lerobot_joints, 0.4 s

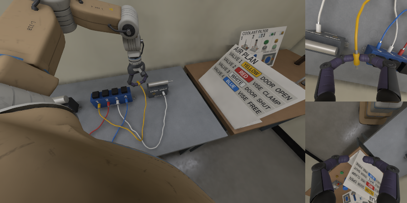R joints 147 30 -130 100 -76 44 58, 380 -297 330, 1 0 -100, 0 100 0, 30, tips 0 -24 130, 0 23 130. L joints 113 40 -121 96 -71 18 117, 408 326 138, -3 -4 -100, -89 45 1, 8, tips 0 13 128, 0 -11 129. Torso joints 567. Base. Head 31 54. Camera 81 38 567, 50 30 -81, 51 -86 0
{"right_j1.pos": 146.9, "right_j2.pos": 30.0, "right_j3.pos": -130.4, "right_j4.pos": 100.0, "right_j5.pos": -75.9, "right_j6.pos": 44.0, "right_j7.pos": 58.4, "right_grip.pos": 24, "right_thumb_x.pos": 0.0, "right_thumb_y.pos": -23.8, "right_thumb_z.pos": 129.9, "right_index_x.pos": 0.0, "right_index_y.pos": 22.9, "right_index_z.pos": 130.1, "left_j1.pos": 112.5, "left_j2.pos": 40.1, "left_j3.pos": -121.5, "left_j4.pos": 95.6, "left_j5.pos": -70.8, "left_j6.pos": 17.6, "left_j7.pos": 117.0, "left_grip.pos": 6, "left_thumb_x.pos": 0.0, "left_thumb_y.pos": 13.3, "left_thumb_z.pos": 128.5, "left_index_x.pos": 0.0, "left_index_y.pos": -11.1, "left_index_z.pos": 129.4, "t1.pos": 567.2, "forward.pos": 0.0, "left.pos": 0.0, "turn_left.pos": 0.0, "pan.pos": 30.9, "tilt.pos": 54.1}

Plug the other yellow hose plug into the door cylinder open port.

{"right_j1.pos": 146.9, "right_j2.pos": 30.0, "right_j3.pos": -130.4, "right_j4.pos": 99.9, "right_j5.pos": -75.9, "right_j6.pos": 44.0, "right_j7.pos": 58.4, "right_grip.pos": 24, "right_thumb_x.pos": 0.0, "right_thumb_y.pos": -24.4, "right_thumb_z.pos": 130.2, "right_index_x.pos": 0.0, "right_index_y.pos": 22.8, "right_index_z.pos": 130.2, "left_j1.pos": 105.0, "left_j2.pos": 31.7, "left_j3.pos": -118.9, "left_j4.pos": 97.4, "left_j5.pos": -65.7, "left_j6.pos": 13.0, "left_j7.pos": 114.7, "left_grip.pos": 0, "left_thumb_x.pos": 0.0, "left_thumb_y.pos": -2.3, "left_thumb_z.pos": 119.0, "left_index_x.pos": 0.0, "left_index_y.pos": 13.8, "left_index_z.pos": 110.4, "t1.pos": 567.3, "forward.pos": 0.0, "left.pos": 0.0, "turn_left.pos": 0.0, "pan.pos": 30.9, "tilt.pos": 54.1}
